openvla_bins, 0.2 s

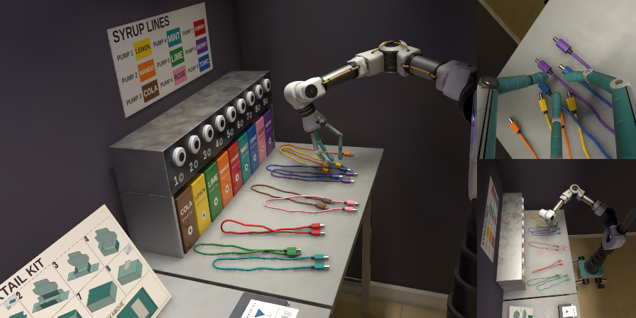R 357 1 1702, 51 82 27, -84 40 38, 29, tips 0 -21 200, 18 10 199, -18 10 199. Base. Camera 1681, -10 -91 -41

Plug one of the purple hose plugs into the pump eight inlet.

138 127 134 130 127 133 42 128 128 128 128 128 128 128 128 128 128 128 128
